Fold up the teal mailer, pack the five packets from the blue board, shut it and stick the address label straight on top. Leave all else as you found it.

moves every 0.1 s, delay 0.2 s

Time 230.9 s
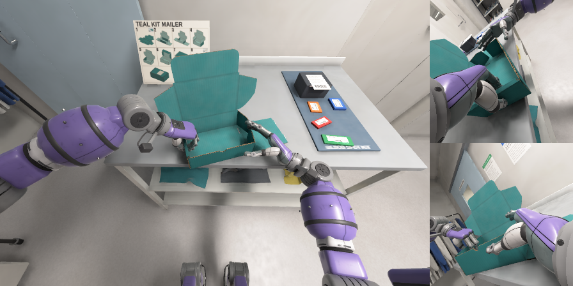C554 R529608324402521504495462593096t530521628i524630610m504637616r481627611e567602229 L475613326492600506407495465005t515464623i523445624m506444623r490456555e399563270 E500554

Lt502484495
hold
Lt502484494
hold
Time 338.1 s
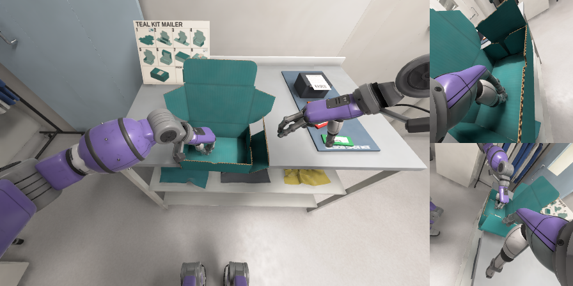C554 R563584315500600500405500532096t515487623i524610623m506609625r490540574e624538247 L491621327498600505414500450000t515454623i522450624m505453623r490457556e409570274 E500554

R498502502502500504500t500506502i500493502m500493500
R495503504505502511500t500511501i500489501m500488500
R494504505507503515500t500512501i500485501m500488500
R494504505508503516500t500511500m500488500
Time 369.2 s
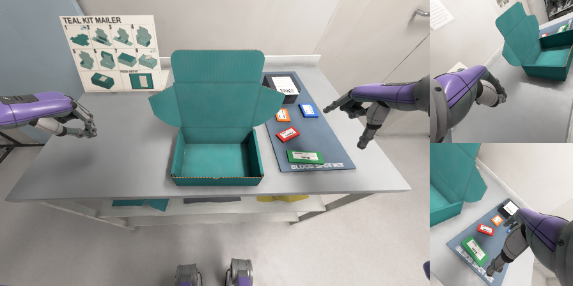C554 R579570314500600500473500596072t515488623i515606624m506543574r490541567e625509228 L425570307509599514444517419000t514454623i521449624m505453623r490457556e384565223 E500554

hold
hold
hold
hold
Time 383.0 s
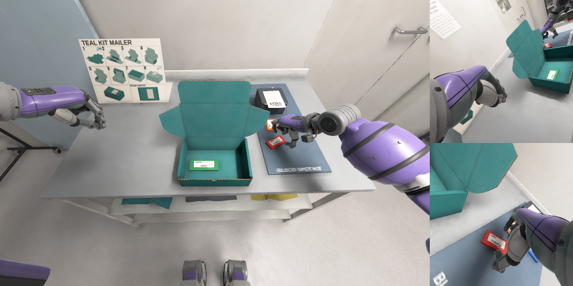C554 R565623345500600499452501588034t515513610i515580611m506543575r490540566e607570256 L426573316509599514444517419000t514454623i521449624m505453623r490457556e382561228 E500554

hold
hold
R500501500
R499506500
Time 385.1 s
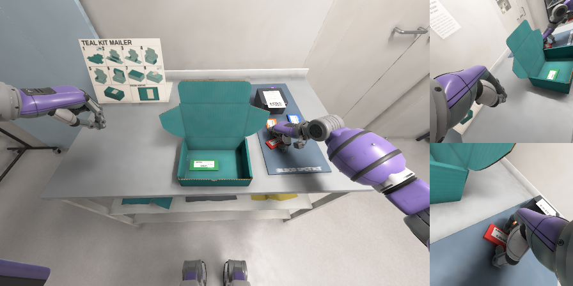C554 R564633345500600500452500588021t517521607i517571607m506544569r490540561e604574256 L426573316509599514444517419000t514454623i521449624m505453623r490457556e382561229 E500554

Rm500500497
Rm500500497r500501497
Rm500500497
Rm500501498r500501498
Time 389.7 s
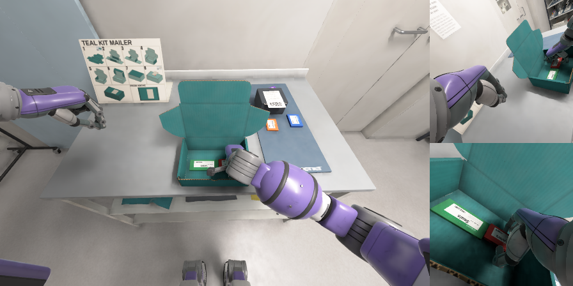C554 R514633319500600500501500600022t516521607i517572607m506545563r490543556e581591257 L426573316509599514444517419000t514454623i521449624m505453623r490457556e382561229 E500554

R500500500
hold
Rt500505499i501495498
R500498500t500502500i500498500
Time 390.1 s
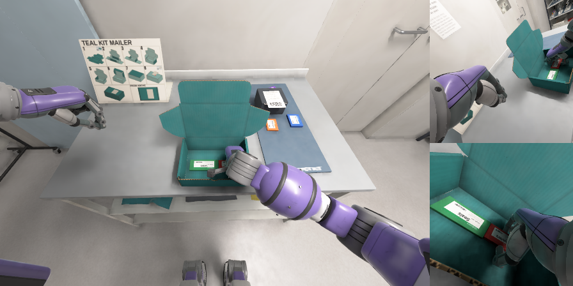C554 R515634319500600500501500600022t516521607i517572607m506545563r490543556e581591257 L426573316509599514444517419000t514454623i521449624m505453623r490457556e382561229 E500554

R500497500t500499500i500501500
Rt500498500
R500499500t500498500i500502500
Rt500497500i500502500
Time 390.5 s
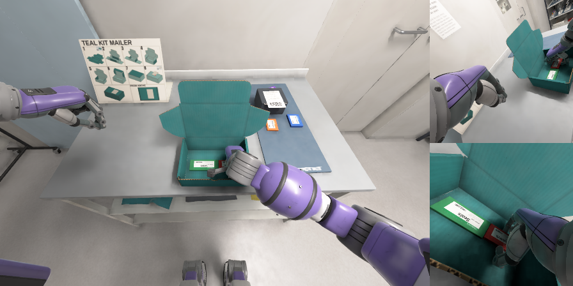C554 R515633318500600500501500600024t516520607i517573608m506545563r490543556e581591257 L426573316509599514444517419000t514454623i521449624m505453623r490457556e382561229 E500554

Rt499495501i499506501m500500502r500499502
Rt499495502i499505502m500499506r500499505
Rm500498507r500499505
R500498500m500499507r500499506 L499500500
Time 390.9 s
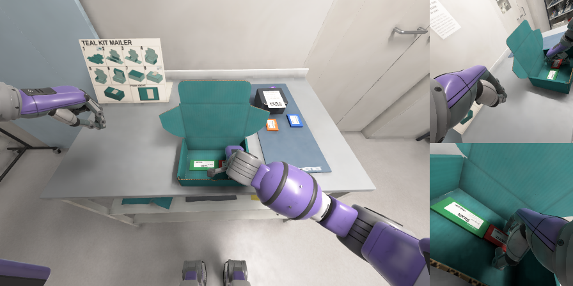C554 R515633318500600500501500600030t516516608i516577608m506544564r490542557e581591257 L426573316509599514444517419000t514454623i521449624m505453623r490457556e382561229 E500554

R500488500m500500505r500499505 L493501498500499500500
R500478500r500499504 L487502496
R500474500r500500503 L484503495500499500500
R500472500m500500501 L483503495500498500500
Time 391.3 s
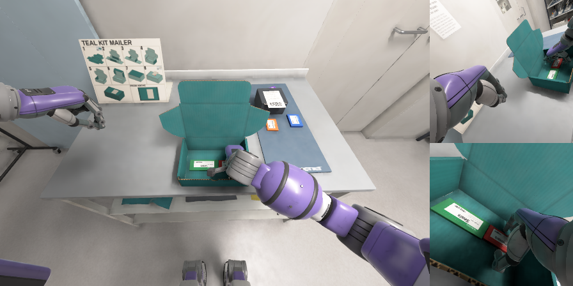C554 R515630319500600500501500600032t515514609i516579610m506543573r490540564e581590258 L424573316509598515445517418000t514454623i521449624m505453623r490457556e383562227 E500554

R501468500r500500501e500493513 L484503494
R502463499e500492516 L484503495500499500500
R505457498e501491516 L484503495500498500500
R510456496 L484503495
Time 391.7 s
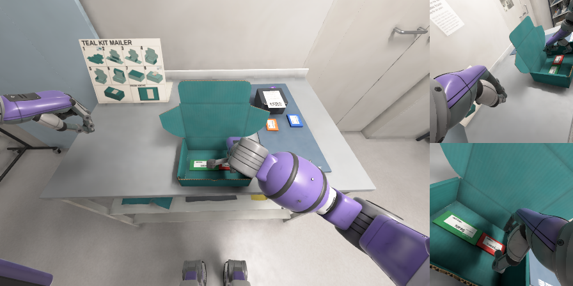C554 R515616318500600500501500600033t515514609i516579610m506543574r490540566e581588263 L417574313509598515446518417000t514454623i521449624m505453623r490457556e385565223 E500554

R524464494 L484503495
R539475492 L484504495499499500500
R546488494499498500500 L485503495499498500500
R547495499500495500500 L484503495500498501500
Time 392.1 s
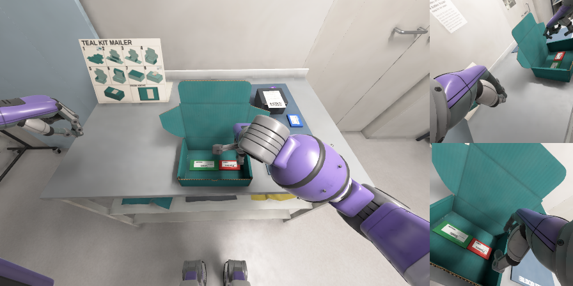C554 R522600316500600500501500600033t515514609i516579610m506543574r490540566e588583264 L410576311509598515448518417000t514454623i521449624m505453623r490457556e386567220 E500554

R540499503500490500500e545471474 L484502495500498501500
R533499505500485500500 L483503495
R531498506500482500500 L483503495500499500500
R530498506500482500500 L484503495500498500500
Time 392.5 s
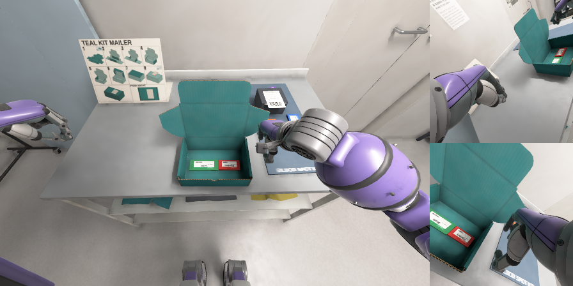C554 R542598317500600500486500599033t515514609i516579610m506543574r490540566e607572254 L402577309508599515450517415000t514454623i521449624m505453623r490457556e387568218 E500554

R531498506500482500500 L485503495500498500500
R531498506500482500500 L484503495
R531498506500483500500 L484503495500499500500
R531498506500483501500 L484503496500498500500
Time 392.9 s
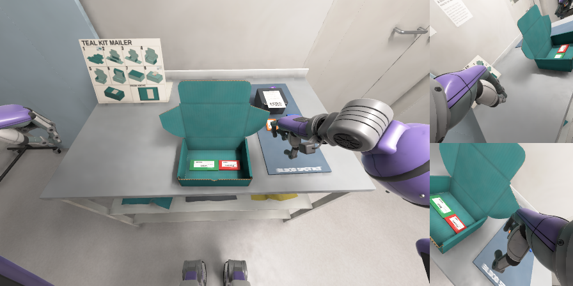C554 R554597319501600500463500593033t515514609i516579610m506543574r490540566e619556245 L396578307509598516452518414000t514454623i521449624m505453623r490457556e388569216 E500554

R531498506499482501500 L484503496
R531498507500482500500 L484503495500498501500
R531498507500482500500 L484503495
R528498505500483500500 L485503495499499500500
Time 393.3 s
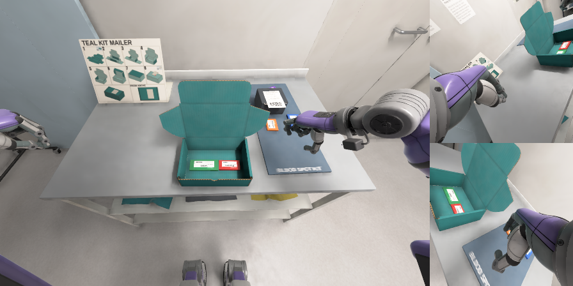C554 R567596321500600499440501580033t515514609i516579610m506543574r490540566e624545241 L389579305508598516454518413000t514454623i521449624m505453623r490457556e389570215 E500554

R518498503500489500500 L490502497
R506500501 L496501499500499500500
hold
hold
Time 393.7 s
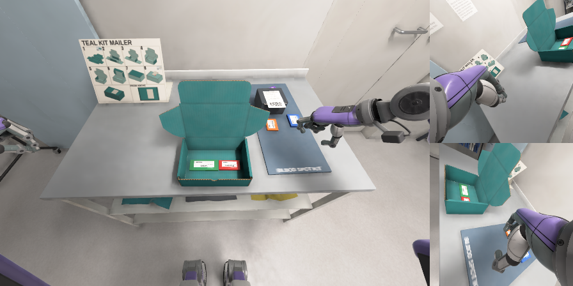C554 R576595323500600500426500567033t515514609i516579610m506543574r490540566e624544241 L384580303508598515455517412000t514454623i521449624m505453623r490457556e389570214 E500554

hold
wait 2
B500497502
B501493505
B501489509
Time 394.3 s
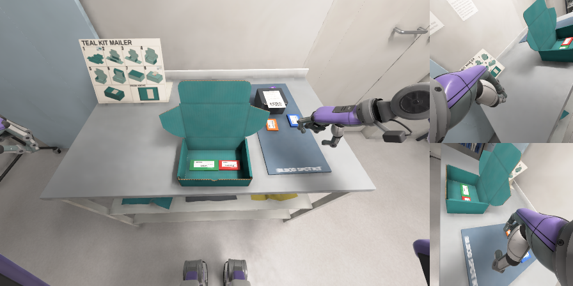C554 R576595323500600500426500567033t515514609i516579610m506543574r490540566e624544241 L384580303508598516456517412000t514454623i521449624m505453623r490457556e389570214 E500554

B501485511
B502481513
B503478515
B503475518
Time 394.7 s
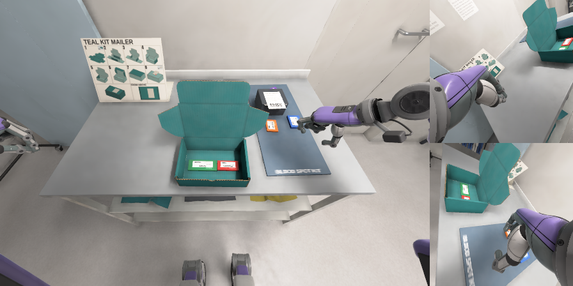C554 R576595323500600500426500567033t515514609i516579610m506543574r490540566e625544242 L384580303508598516456518412000t514454623i521449624m505453623r490457556e390570214 E500554

B503472520
B504470522
B504467524
L501500501 B504465525
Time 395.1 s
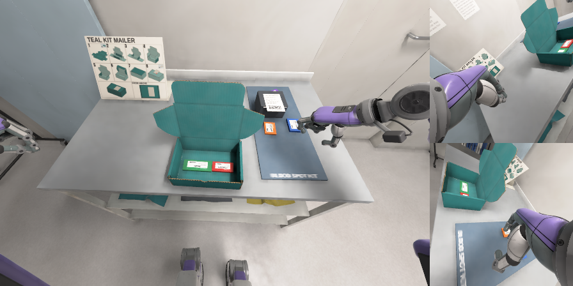C554 R576595323500600500426500567033t515514609i516579610m506543574r490540566e625544242 L384580303508598516456518412000t514454623i521449624m505453623r490457556e391570213 E500554

B504464526
B505463526
B505462528
B505461528
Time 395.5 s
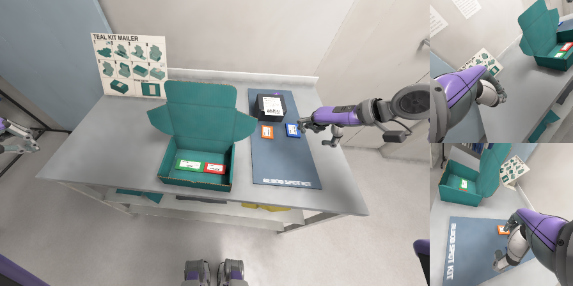C554 R576595323500600500426500567033t515514609i516579610m506543574r490540566e624544241 L384580303508598516456518412000t514454623i521449624m505453623r490457556e389570214 E500554

B505461528
B505461528
B505462528
B505463527
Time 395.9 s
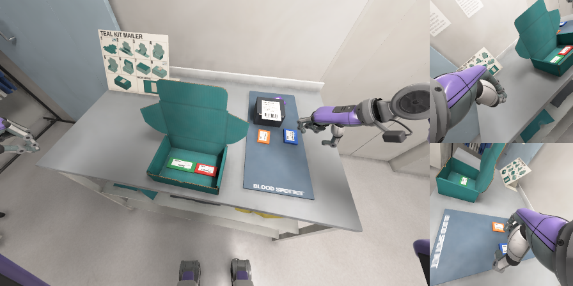C554 R576596323500600500426500567033t515514609i516579610m506543574r490540566e624544241 L384580303508598516456518412000t514454623i521449624m505453623r490457556e389570214 E500554

B504463527
B504466524
B504467523
B504470521
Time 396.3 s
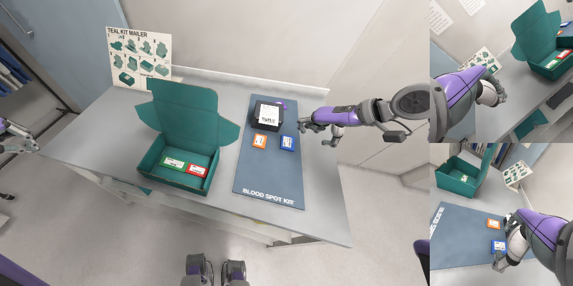C554 R576596323500600500426500567033t515514609i516579610m506543574r490540566e625544242 L384580303508598516456518412000t514454623i521449624m505453623r490457556e391570213 E500554

B503472521
B503475518
B502478516
B502482513
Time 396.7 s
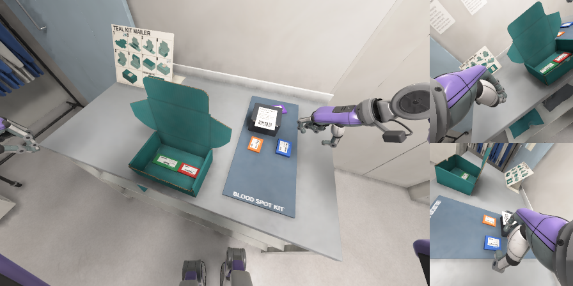C554 R576596323500600500426500567033t515514609i516579610m506543574r490540566e625544242 L384580303508598516456518412000t514454623i521449624m505453623r490457556e390570214 E500554

B502486511
B501489508
B501493505
B500496502
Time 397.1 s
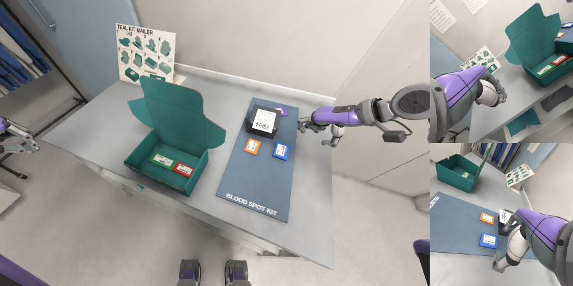C554 R576596323500600500426500567033t515514609i516579610m506543574r490540566e624544241 L384580303508598516456518412000t514454623i521449624m505453623r490457556e389570214 E500554

hold
hold
hold
hold
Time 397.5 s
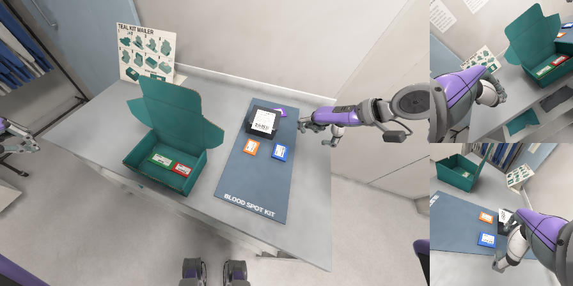C554 R576596323500600500426500567033t515514609i516579610m506543574r490540566e624544241 L384580303508598516456517412000t514454623i521449624m505453623r490457556e389570214 E500554

R482507502503497498500t500499501i500502501
R463514503506494496500t500495507i500506508
R452518504507492495500t500496507i500505508
R453517504507492495500i500503506
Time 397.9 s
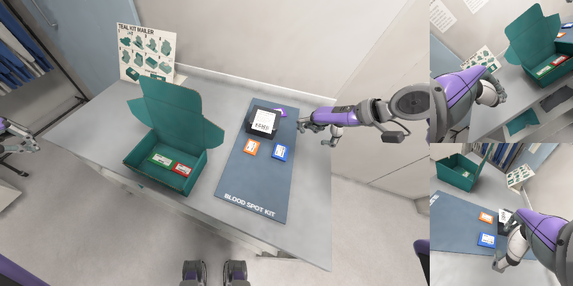C554 R571598324502600502424500565034t515513610i516580610m506543574r490540566e622549244 L384580303508598516456517412000t514454623i521449624m505453623r490457556e389570214 E500554

R456518505507493495500t500499502
R459521507506493495500
R465526512506493497500
R470531516505493497500
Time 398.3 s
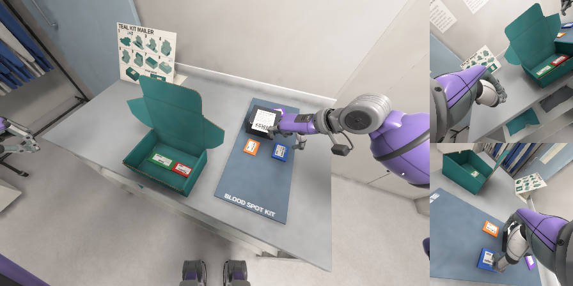C554 R550607327510599514416500555040t515509617i515585618m506543574r490540566e613563252 L384580303508598516456517412000t514454623i521449624m505453623r490457556e389570214 E500554

R473533518505493497500
R475532518505493498500
R484520511503496499500
R494507504
